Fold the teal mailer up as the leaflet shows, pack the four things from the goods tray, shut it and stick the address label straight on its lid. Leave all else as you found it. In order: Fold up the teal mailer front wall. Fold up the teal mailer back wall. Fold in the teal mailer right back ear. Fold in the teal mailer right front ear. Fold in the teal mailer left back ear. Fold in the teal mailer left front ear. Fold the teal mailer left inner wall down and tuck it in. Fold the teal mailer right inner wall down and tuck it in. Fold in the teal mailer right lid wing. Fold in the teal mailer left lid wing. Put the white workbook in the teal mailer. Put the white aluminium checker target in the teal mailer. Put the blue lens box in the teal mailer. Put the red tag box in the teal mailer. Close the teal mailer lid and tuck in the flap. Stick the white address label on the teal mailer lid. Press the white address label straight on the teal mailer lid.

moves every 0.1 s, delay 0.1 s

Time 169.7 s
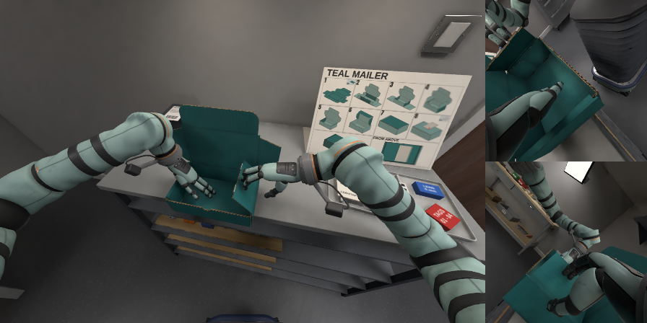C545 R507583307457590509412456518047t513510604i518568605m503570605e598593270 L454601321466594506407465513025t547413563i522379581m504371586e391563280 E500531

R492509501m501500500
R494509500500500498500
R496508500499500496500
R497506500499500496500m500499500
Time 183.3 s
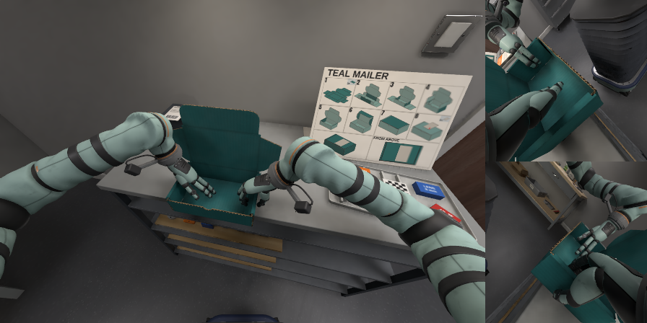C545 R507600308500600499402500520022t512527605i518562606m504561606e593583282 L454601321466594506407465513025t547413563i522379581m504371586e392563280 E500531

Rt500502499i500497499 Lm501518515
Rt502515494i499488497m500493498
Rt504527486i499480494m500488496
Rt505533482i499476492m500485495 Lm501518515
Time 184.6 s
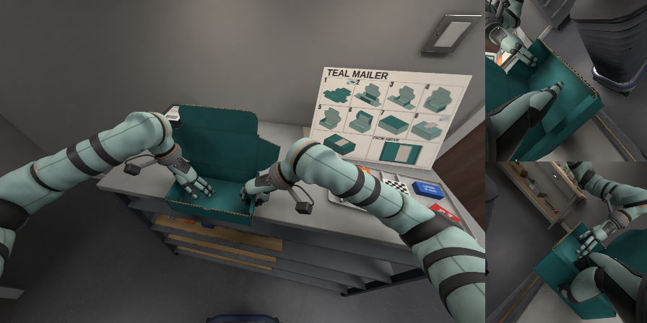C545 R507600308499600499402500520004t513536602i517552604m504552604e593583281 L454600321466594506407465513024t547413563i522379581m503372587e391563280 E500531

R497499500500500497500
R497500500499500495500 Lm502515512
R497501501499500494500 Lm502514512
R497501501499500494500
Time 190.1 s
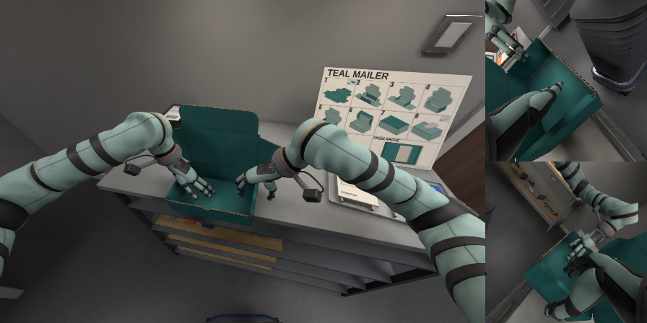C545 R508588308496600501402496519066t513501604i518579606m504578605e595575284 L454601321465594506407465513025t547413563i522379581m504371585e392563280 E500531

R524489502503499514500t500495499
R529494502503499514500 Lm502513512
R532498502502499513500e519523466
R533500503502499512500
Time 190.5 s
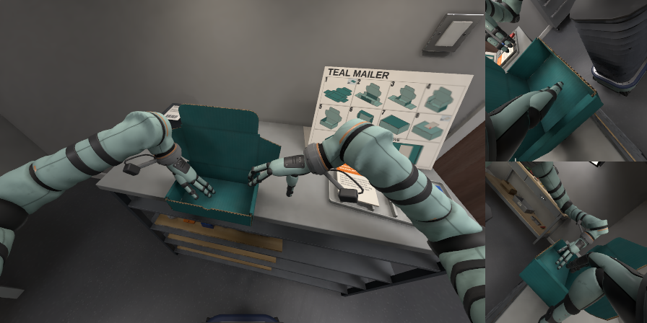C545 R517582308474596505405473517081t513490603i518588605m503590605e605583272 L454600320465594506407465513025t547413563i522379581m504371585e391563280 E500531

R533501504502499512500
R532501508502499512500
R529501512502500511500
R523501519501500510500
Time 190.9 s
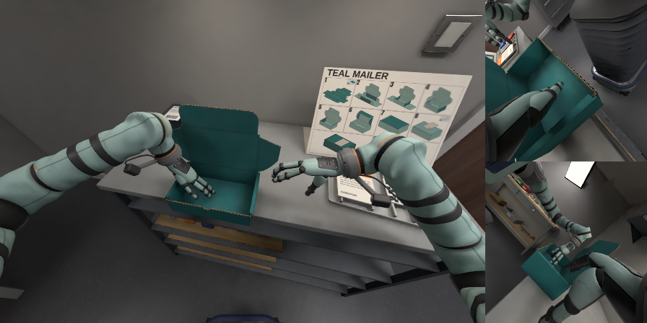C545 R531582311455589507412455514081t513490603i518588605m504590605e611591259 L454601321465594506407465513025t547413563i522379581m504371586e391563280 E500531

R517502525501500508500
R509501529501500506500e486506513
R501500530501500504500
R492500526
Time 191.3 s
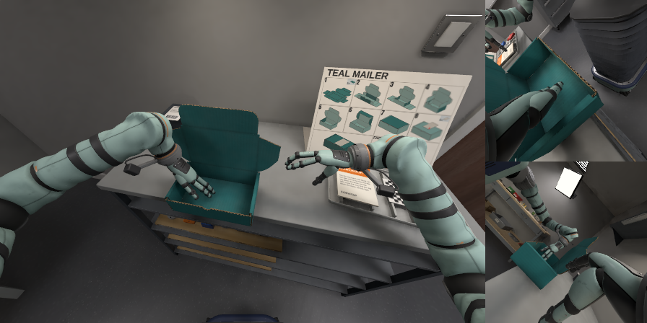C545 R539583321444582509419443513081t513490603i518588605m504590605e607595258 L454601321465594506407465513025t547413563i522379581m504371586e391563280 E500531

R485500518
R483499510
R485499503
R492499500
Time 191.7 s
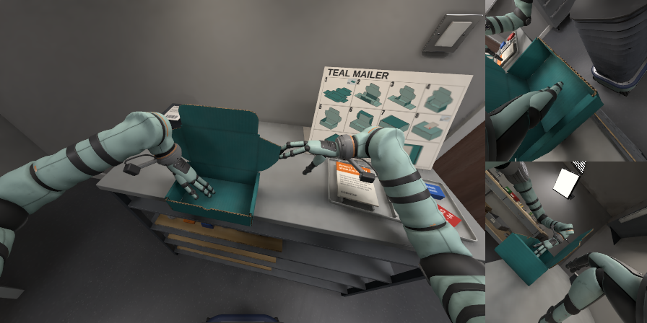C545 R534583330443582509419442513081t513490603i518588605m504590605e602595265 L454600321465594506407465513025t547413563i522379581m504371586e391563280 E500531

R497499500
hold
Lm501513512
hold
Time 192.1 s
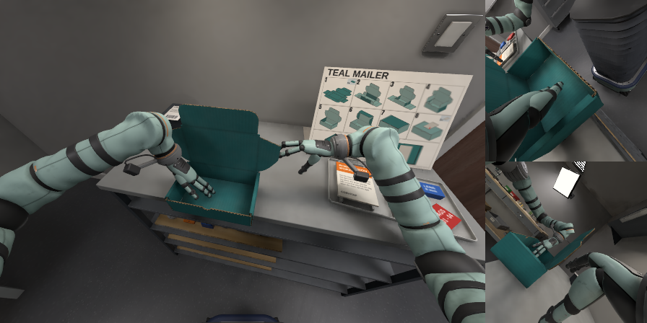C545 R531583330443582509419442513081t513490603i518588605m504590605e601595266 L454600321465594506407465513025t547413563i522379581m504371586e391563280 E500531

hold
R498499497
R496499495
R495499492
R495499490500501500500
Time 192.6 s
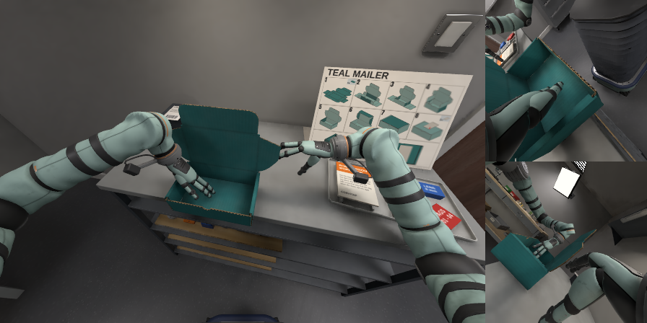C545 R530583328443582509419442513081t513490603i518588605m504590605e601595266 L454600321465594506407465513025t547413563i522379581m504371586e391563280 E500531

R496499488
R497500487500501500500
R497500487500502500500i501503499
R497500487500502500500
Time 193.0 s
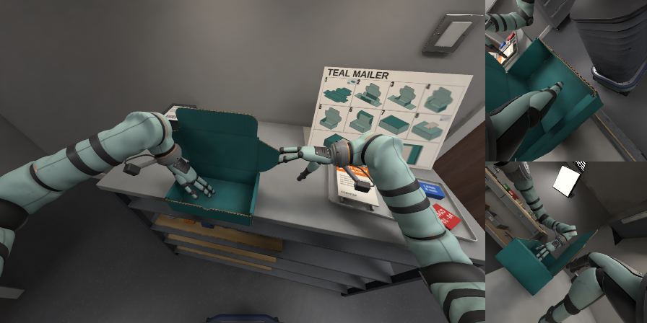C545 R529583323443582511420442515081t513490603i517588605m504590605e602597262 L454600321465594506407465513025t547413563i522379581m504371586e391563280 E500531

R497500487500502500500
R497500487500502500500
R496501487500502500500
R495502488500502500500i503502499
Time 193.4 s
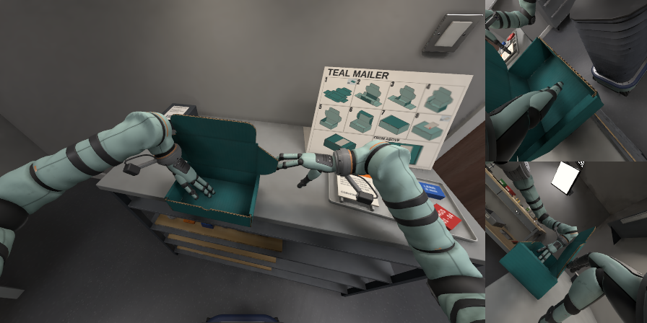C545 R528584318444582513420442518081t513490603i516589604m504590605e604599258 L454600320465594506407465513025t547413563i522379581m505371586e391563280 E500531

R494501488500503500500e497507493
R493500489500504500500 Lm499512513
R491500490500504500500
R489500491500505500500i504503499
